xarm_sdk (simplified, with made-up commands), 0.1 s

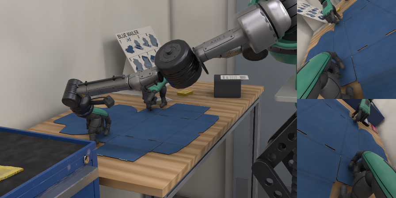R 565 -164 -1, 1 7 -100, 22 97 8, 29, tips 16 16 107, 16 78 108, 6 43 74, -10 40 66, -22 39 60. L 582 197 -1, 0 -8 -100, -11 99 -8, 30, tips 16 -16 107, 16 -78 108, 6 -43 74, -10 -40 66, -21 -39 60. Base. Camera -150 1273 484, 45 -86 -26, -89 -45 -3
right.set_servo_cartesian([565.4, -164.1, -0.7, 175.7, -0.1, 167.4])
right.set_gripper_position(261)
right.move_thumb(16.0, 16.0, 107.0)
right.move_index(15.9, 77.7, 107.7)
right.move_middle(6.1, 43.4, 74.1)
right.move_ring(-9.9, 39.9, 66.1)
right.move_little(-21.6, 39.0, 59.6)
left.set_servo_cartesian([582.2, 196.8, -1.3, -175.3, -0.3, -173.7])
left.set_gripper_position(263)
left.move_thumb(16.0, -16.0, 106.9)
left.move_index(16.2, -77.9, 107.8)
left.move_middle(6.2, -43.3, 74.3)
left.move_ring(-10.1, -40.2, 66.2)
left.move_little(-21.4, -39.2, 59.8)
base.move(0.0, 0.0, 0.0)

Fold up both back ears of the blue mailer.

right.set_servo_cartesian([565.9, -164.0, -3.6, 175.7, -0.1, 167.4])
right.set_gripper_position(258)
right.move_thumb(16.1, 16.4, 107.1)
right.move_index(15.7, 77.7, 107.6)
right.move_middle(6.1, 43.4, 74.2)
right.move_ring(-10.0, 40.1, 65.4)
right.move_little(-21.4, 39.0, 59.7)
left.set_servo_cartesian([582.0, 196.8, -1.7, -175.2, -0.3, -173.7])
left.set_gripper_position(266)
left.move_thumb(15.8, -16.1, 107.3)
left.move_index(16.2, -78.0, 107.8)
left.move_middle(6.2, -43.2, 74.0)
left.move_ring(-10.1, -40.2, 66.4)
left.move_little(-21.1, -39.5, 59.7)
base.move(-0.1, 0.0, 0.0)
